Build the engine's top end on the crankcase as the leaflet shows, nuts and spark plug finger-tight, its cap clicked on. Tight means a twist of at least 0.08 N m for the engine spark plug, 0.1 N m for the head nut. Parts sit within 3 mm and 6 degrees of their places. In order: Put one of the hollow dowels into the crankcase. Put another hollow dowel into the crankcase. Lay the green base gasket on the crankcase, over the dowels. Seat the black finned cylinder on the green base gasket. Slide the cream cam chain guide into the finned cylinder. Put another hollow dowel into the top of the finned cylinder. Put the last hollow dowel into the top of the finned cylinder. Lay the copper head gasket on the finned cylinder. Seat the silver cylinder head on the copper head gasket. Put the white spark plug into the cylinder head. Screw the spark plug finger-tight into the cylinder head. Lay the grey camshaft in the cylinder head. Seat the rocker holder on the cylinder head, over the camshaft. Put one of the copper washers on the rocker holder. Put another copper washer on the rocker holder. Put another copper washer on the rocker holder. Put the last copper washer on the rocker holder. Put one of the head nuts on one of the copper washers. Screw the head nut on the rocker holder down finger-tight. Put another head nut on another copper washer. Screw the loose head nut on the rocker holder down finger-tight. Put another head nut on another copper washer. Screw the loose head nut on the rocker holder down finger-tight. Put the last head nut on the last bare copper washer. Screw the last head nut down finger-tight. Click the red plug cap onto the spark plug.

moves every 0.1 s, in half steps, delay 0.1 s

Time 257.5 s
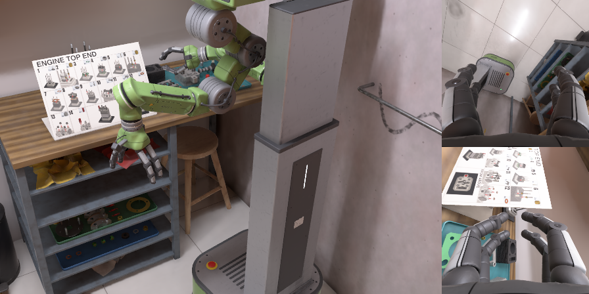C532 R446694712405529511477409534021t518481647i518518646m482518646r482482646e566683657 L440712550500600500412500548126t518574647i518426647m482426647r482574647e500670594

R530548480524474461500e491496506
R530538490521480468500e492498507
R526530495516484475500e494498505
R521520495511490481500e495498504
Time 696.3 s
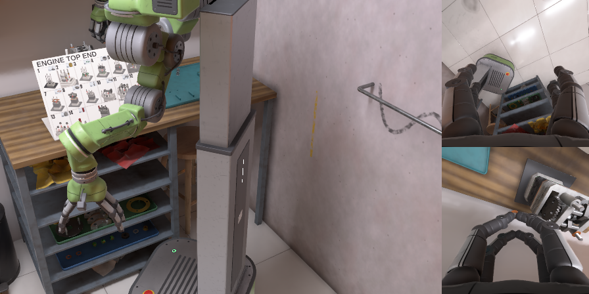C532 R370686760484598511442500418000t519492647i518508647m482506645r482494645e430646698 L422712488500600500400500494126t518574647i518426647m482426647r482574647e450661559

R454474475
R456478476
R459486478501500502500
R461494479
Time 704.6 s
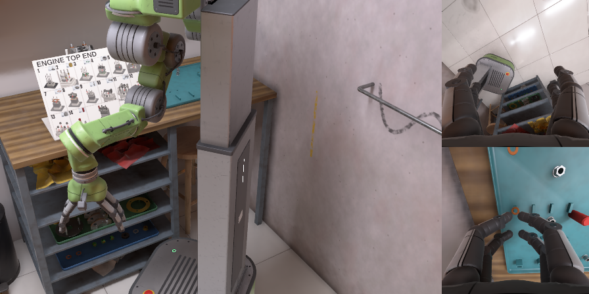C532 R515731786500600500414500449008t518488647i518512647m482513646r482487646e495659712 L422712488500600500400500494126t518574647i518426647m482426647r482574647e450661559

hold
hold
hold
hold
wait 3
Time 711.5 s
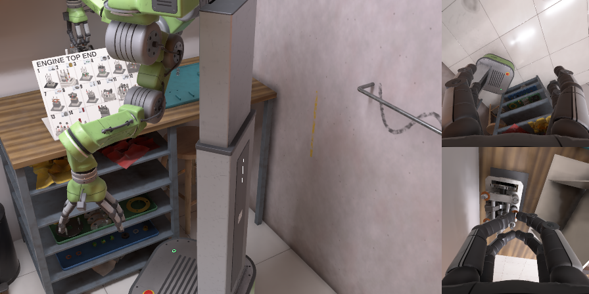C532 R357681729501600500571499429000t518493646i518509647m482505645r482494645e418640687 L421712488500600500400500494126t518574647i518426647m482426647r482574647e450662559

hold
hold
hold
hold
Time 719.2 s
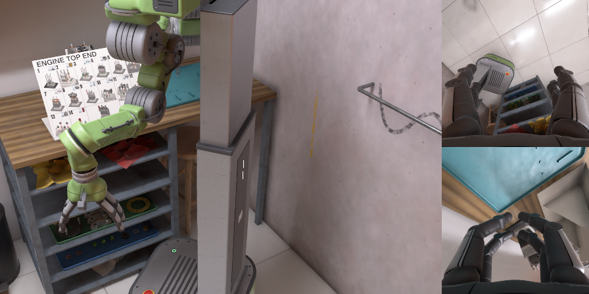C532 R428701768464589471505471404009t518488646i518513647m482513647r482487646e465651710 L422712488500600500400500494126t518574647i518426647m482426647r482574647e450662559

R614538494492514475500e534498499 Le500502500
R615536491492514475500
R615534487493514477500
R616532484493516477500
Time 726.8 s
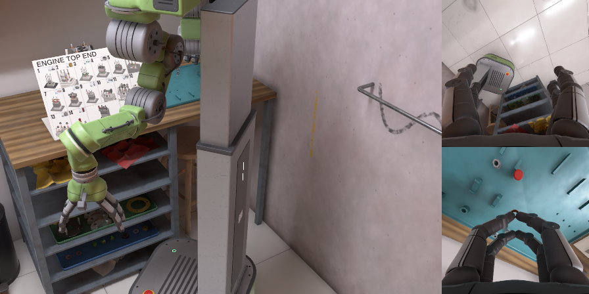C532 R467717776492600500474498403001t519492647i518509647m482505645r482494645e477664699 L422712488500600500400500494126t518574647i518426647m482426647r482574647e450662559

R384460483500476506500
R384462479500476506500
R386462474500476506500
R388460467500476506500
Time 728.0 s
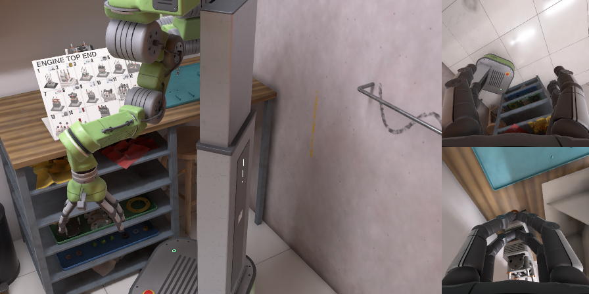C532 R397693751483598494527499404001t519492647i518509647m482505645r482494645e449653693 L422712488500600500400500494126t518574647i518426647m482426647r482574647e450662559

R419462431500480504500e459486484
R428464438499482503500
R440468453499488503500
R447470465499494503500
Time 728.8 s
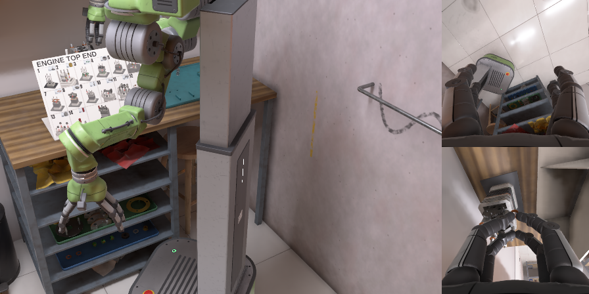C532 R369681732481598491542500409001t519492647i518509647m482505645r482494645e435645687 L422712488500600500400500494126t518574647i518426647m482426647r482574647e449663559

R467498483
R475498486
R488498492
hold
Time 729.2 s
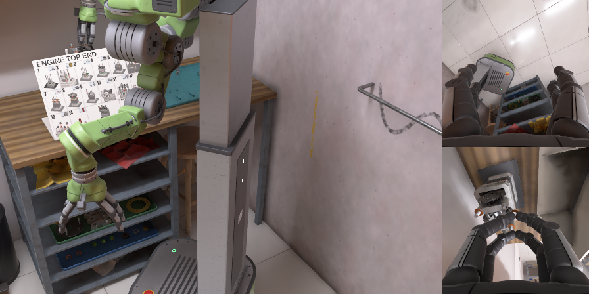C532 R362680729481598491542500409001t519492647i518509647m482505645r482494645e430643687 L422712488500600500400500494126t518574647i518426647m482426647r482574647e449663559

R502498499
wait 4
R504498499
hold
hold
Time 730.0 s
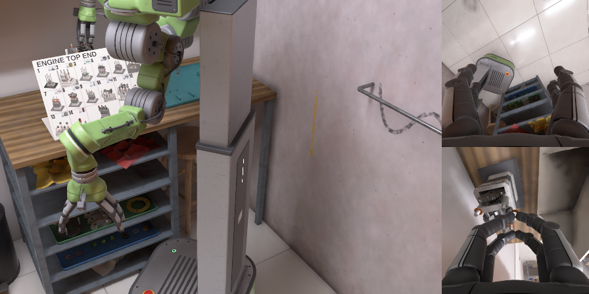C532 R363680729481598491542500409001t519492647i518509647m482505645r482494645e430644687 L422712488500600500400500494126t518574647i518426647m482426647r482574647e449663559

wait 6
R501498508
R498498518
R497498520
R498498518
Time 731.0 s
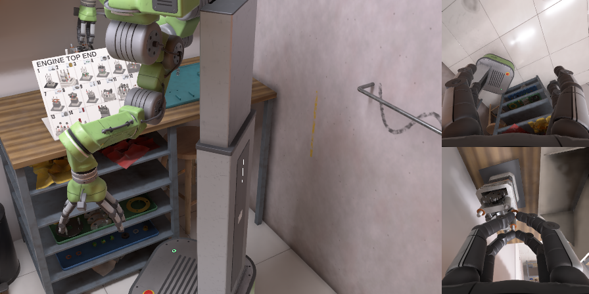C532 R362680731481598491542500409001t519492647i518509647m482505645r482494645e429643688 L422712488500600500400500494126t518574647i518426647m482426647r482574647e449663559

R501500513
R501502508
R501504502
R502504499
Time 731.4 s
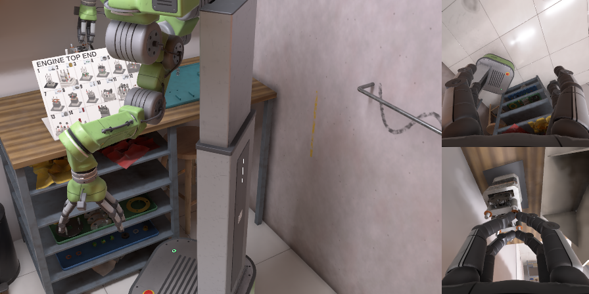C532 R362681734481598491542500409001t519492647i518509647m482505645r482494645e428642690 L422712488500600500400500494126t518574647i518426647m482426647r482574647e449663559

R501506497
R501508497
hold
R502502499
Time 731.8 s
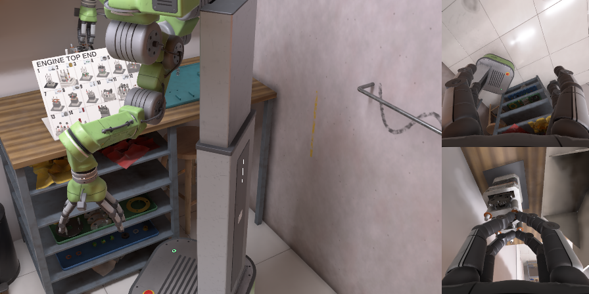C532 R362682734481598491542500409001t519492647i518509646m482505645r482494645e428643690 L422712488500600500400500494126t518574647i518426647m482426647r482574647e449663559

hold
hold
R504498499
hold
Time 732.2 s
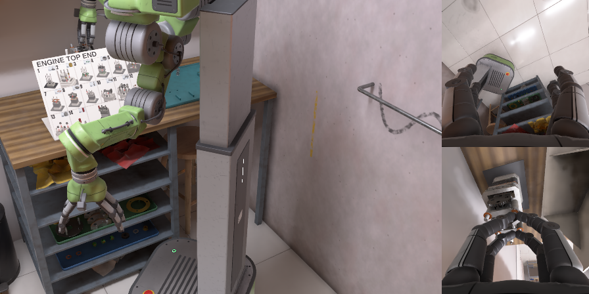C532 R361683734481598491542500409001t519492647i518509647m482505645r482494645e428643690 L422712488500600500400500494126t518574647i518426647m482426647r482574647e449663559

hold
Rt500509496i500487494m500490495
Rt500505497i500491496m500494497r500506497
Rt500499499i500498499m500502500r500499500
Rt500495500i500504500m500507501r500494501
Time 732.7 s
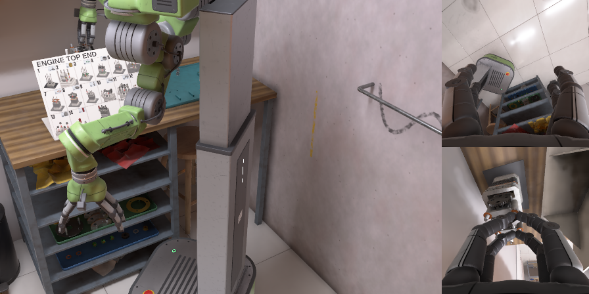C532 R362683734481598491542500409001t519492647i518509646m482506645r482494645e429643690 L422712488500600500400500494126t518574647i518426647m482426647r482574647e449663559

Rt500495500i500505500r500493501
Rm500505501
R502498499
R509498501i500501500
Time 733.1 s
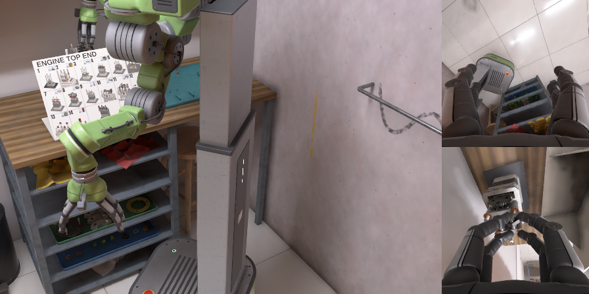C532 R362683734481598491542500409009t519487646i518512646m482512646r482488646e429643690 L422712488500600500400500494126t518574647i518426647m482426647r482574647e449663559

R517498506
R530498512
R541496516
R549498520
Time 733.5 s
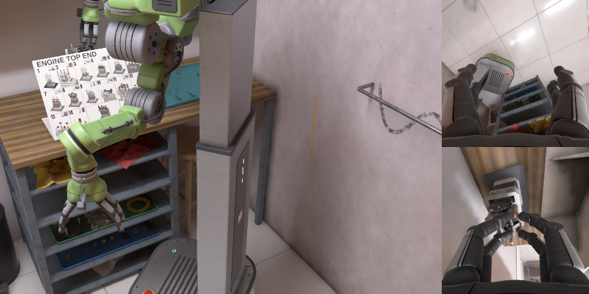C532 R365683736481598491542500409011t519487646i518513646m482513647r482487646e431644690 L422712488500600500400500494126t518574647i518426647m482426647r482574647e449663559

R549498521
R543500517
R530500512
R517498506
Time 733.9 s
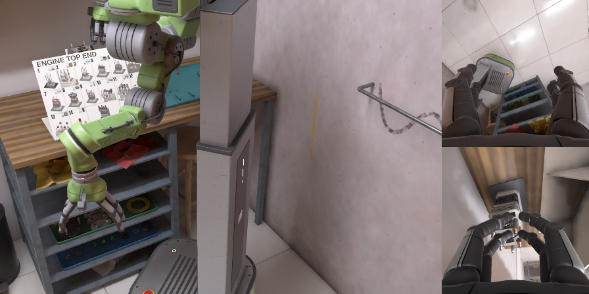C532 R375683740481598491542500409011t519487646i518513646m482513647r482487646e436645691 L422712488500600500400500494126t518574647i518426647m482426647r482574647e449663559

hold
hold
hold
R510504505500504500500t500494500i500506500m500506500r500494500
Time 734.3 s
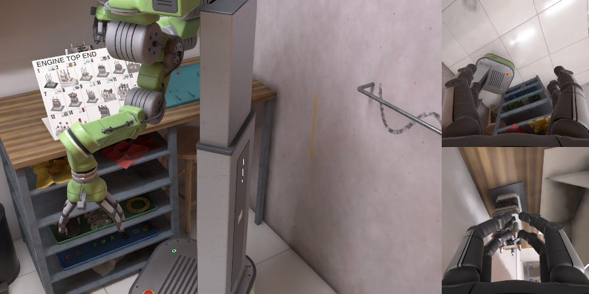C532 R377683741481598491542500409011t519487646i518513646m482513647r482487646e437645692 L422712488500600500400500494126t518574647i518426647m482426647r482574647e449663559

R521510515499508498500
R534518527499512498500
R544524536499518498500m500503500
R559534546497524497500
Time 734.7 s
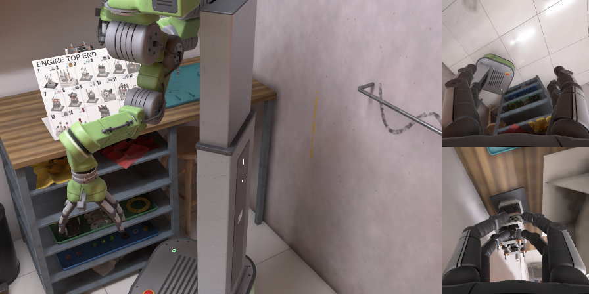C532 R382686746481598492535499406022t519481646i518519646m482518647r482481646e439646693 L422712488500600500400500494126t518574647i518426647m482426647r482574647e449663559

R571538554497528497500
R580544556499530496500
R587550556498532494500
R587554558498532494500
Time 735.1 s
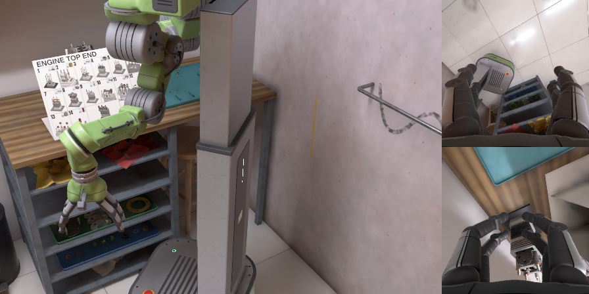C532 R397695757482598493515496401022t519481646i518519646m482519647r482481646e445650697 L422712488500600500400500494126t518574647i518426647m482426647r482574647e449663559

R587556558500532496500
R587554558500532496500
R587550558502534495500
R588548560503534497500
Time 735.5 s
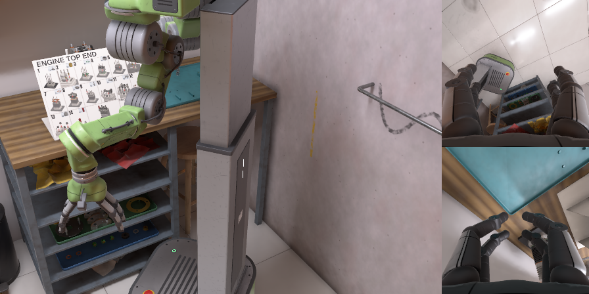C532 R415707770485599495491494401022t519481646i518519646m482519647r482481646e453655702 L422712488500600500400500494126t518574647i518426647m482426647r482574647e449663559

R590546559506536498500
R592542554506536498500
R591540550507534497500
R581538541507528497500
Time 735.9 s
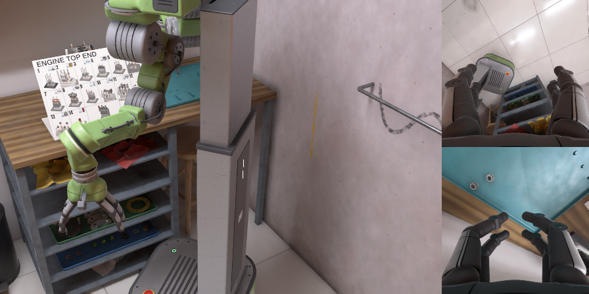C532 R434717783486599501466496406022t519481646i518519646m482519647r482481646e461657707 L422712488500600500400500494126t518574647i518426647m482426647r482574647e449663559

R566536532506524498500
R545534521506516498500
R528536511504510499500
R512534504
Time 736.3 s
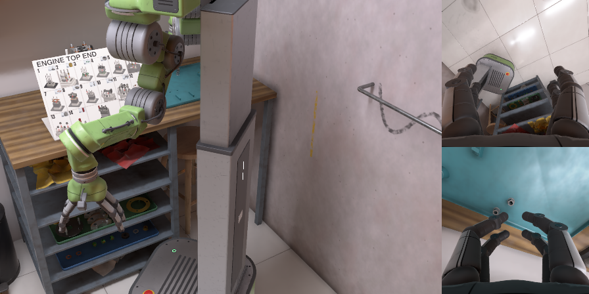C532 R447726789488599506452499412022t519481646i518519646m482519647r482481646e467658710 L422712488500600500400500494126t518574647i518426647m482426647r482574647e449663559

R504530500
R499522498
R500514496
hold
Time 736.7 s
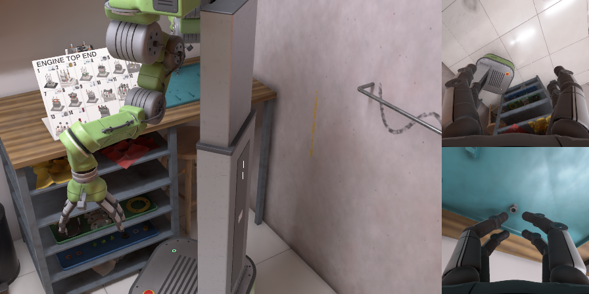C532 R448732790488599506451500413022t519481646i518519646m482519647r482481646e467659710 L422712488500600500400500494126t518574647i518426647m482426647r482574647e449663559

R501500497
hold
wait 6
R504508499
R507516502
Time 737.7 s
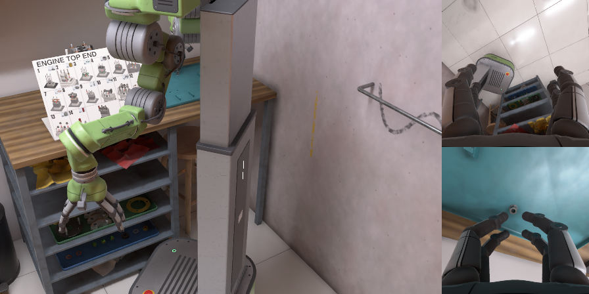C532 R448732790488599506451500413022t519481646i518519646m482519647r482481646e467659710 L422712488500600500400500494126t518574647i518426647m482426647r482574647e449663559

R504518500
R503516501
R501514497
R501508497
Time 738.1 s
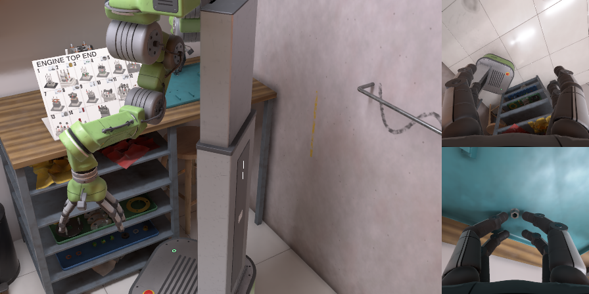C532 R448737790488599506451500413022t519481646i518519646m482519647r482481646e467659712 L422712488500600500400500494126t518574647i518426647m482426647r482574647e449663559

hold
hold
hold
Rt500502500i500498500m500497500r500503500
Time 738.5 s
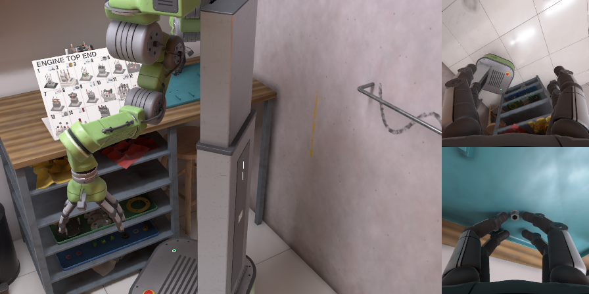C532 R448738790488599506451500413022t519481646i518519646m482519647r482481646e467659712 L422712488500600500400500494126t518574647i518426647m482426647r482574647e449663559

Rt500504500i500496500m500495500r500505500
hold
Rt500504500i500496500m500495500r500505500
Rt500504500i500496500m500495500r500505500
Rt500504500m500495500r500505500
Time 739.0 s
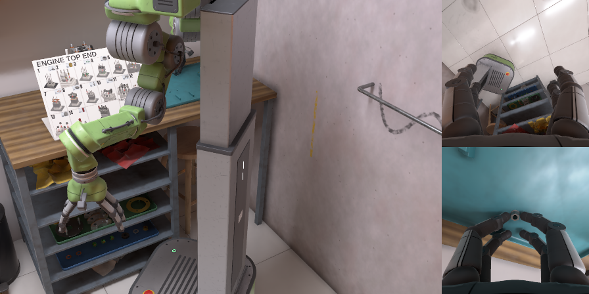C532 R448738790488599506451500413015t519485646i518516646m482514647r482486647e467659712 L422712488500600500400500494126t518574647i518426647m482426647r482574647e450663559

Rt500504500i500496500m500495500r500505500
R501494497t500499500i500501500m500495500r500505500
R501486497m500495500r500505500
R499478498t500501500i500499500m500499500r500501500
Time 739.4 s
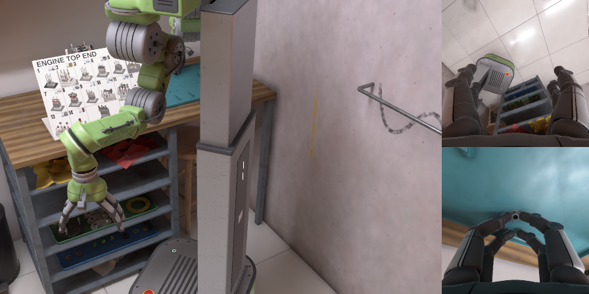C532 R448737790488599506451500413011t519487647i518514647m482509647r482491647e467659712 L422712488500600500400500494126t518574647i518426647m482426647r482574647e449663559

R501474497t500507498i500491497m500493496r500507496
R501482497t500512495i500483493m500486492r500514492
Rt500501500i500499500m500497500r500502500e502504499
Rt500501502i500500502r500502501 Le501494502
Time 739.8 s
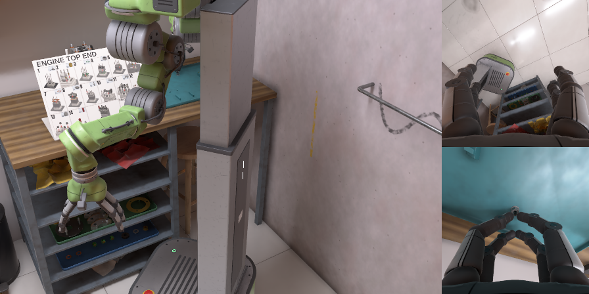C532 R448734790488599507451500413000t519492645i518507644m482506646r482494645e468659711 L422712488500600500400500494126t518574647i518426647m482426647r482574647e449663559

Ri500501503
Rt500503501
Rt500504500i500496500
Rt500503498i500496498m500493497r500507497
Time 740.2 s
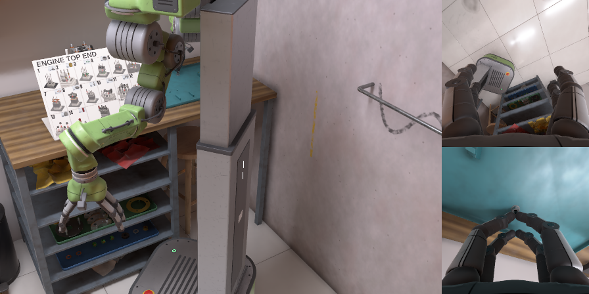C532 R448733790488599506451500413000t519493647i518508647m482507648r482493647e468659711 L422712489500600500400500494126t518574647i518426647m482426647r482574647e450662559

R500496496t500508496i500488494m500485493r500515493
Rt500513493i500481490m500479489r500521489
Rt500514493i500481490m500478488r500522488
hold
hold
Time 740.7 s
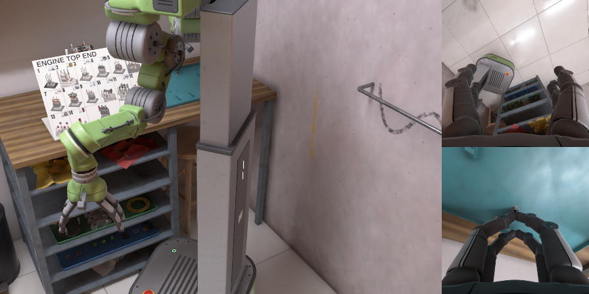C532 R448733790488599506451500413000t519495646i518506646m482505647r482495647e468659711 L422712488500600500400500494126t518574647i518426647m482426647r482574647e450662559

Rt500510495i500484492m500482490r500518490
Rt500501498i500495497m500494495r500506495
Rt500490500i500508500m500508499r500491499
Rt500486501i500513501m500513500r500486500
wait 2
